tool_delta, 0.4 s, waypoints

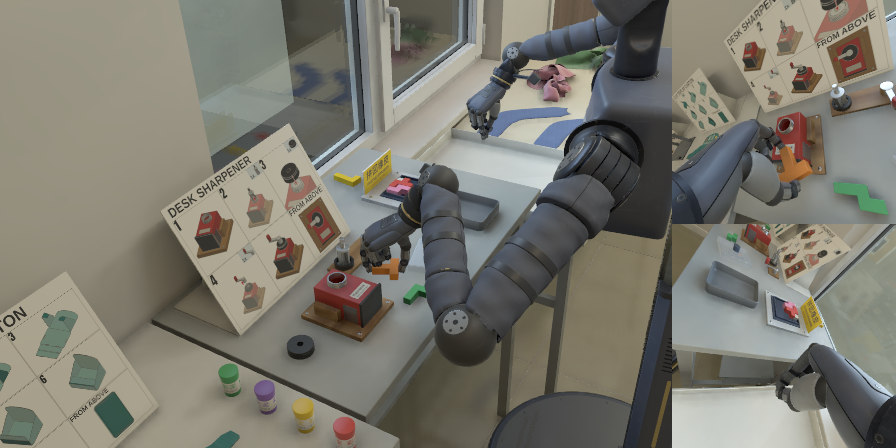R 331 907 1748, 0 100 0, -90 0 -44, 0, tips 13 42 124, 17 50 125, 7 45 63, -10 43 56, -22 42 51. L 26 862 1126, -1 100 -1, 99 1 -11, 31, tips 15 -15 124, 15 -78 125, 6 -45 63, -10 -42 56, -22 -41 51. Base. Camera 1832, -5 55 83, 100 8 0

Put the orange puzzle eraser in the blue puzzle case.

R500500500500500500500t504518493i504482492m500500501r500499501l500500500 L597526501500502553485t501486498i501514498m500500500r499499500l500499500 B500500499
